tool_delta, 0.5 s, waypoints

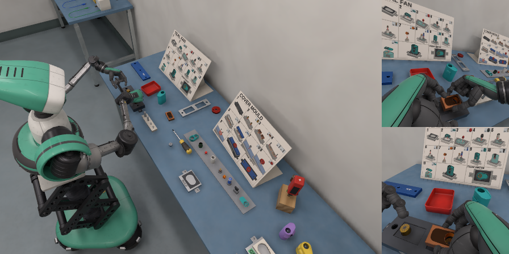R -345 1179 1210, -30 81 51, 84 -3 54, 22, tips 15 19 124, 15 67 125, 7 45 63, -10 43 56, -22 42 51. L -424 1109 1240, 36 58 -73, -90 -1 -45, 30, tips 15 -16 125, 16 -78 125, 6 -44 74, -10 -40 66, -22 -39 60. Base. Camera 1237, 1 77 63, 100 -1 0

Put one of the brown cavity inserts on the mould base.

R496499505500500500485t501518496i503482494m500500500r500500500l500500500 L501500500500501500499t500500500i500500500m499501501r500500500l500501501 B500500500
